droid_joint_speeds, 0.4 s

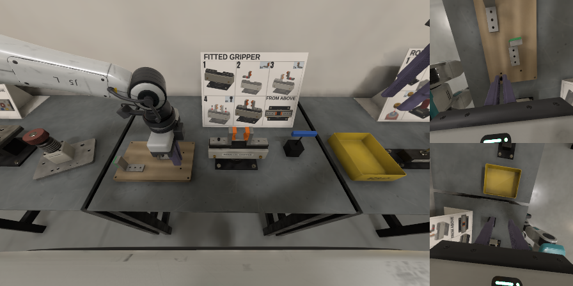R joints 147 62 -130 89 -67 103 -69, 427 -422 1142, 0 0 -100, -100 1 0, 40. L joints 113 32 -119 115 -78 67 -15, 394 123 927, 0 0 -100, 100 -1 0, 9. Torso joints 375. Base. Head 0 52. Camera 145 0 1337, 62 0 -79, 0 -100 0

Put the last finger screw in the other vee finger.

[0.00, 0.00, -0.02, 0.01, 0.00, -0.02, 0.00, 0.69, -0.01, 0.00, -0.01, 0.00, -0.01, -0.01, 0.00, 0.95, 0.042, 0.000, 0.000, 0.000, 0.00, 0.00]
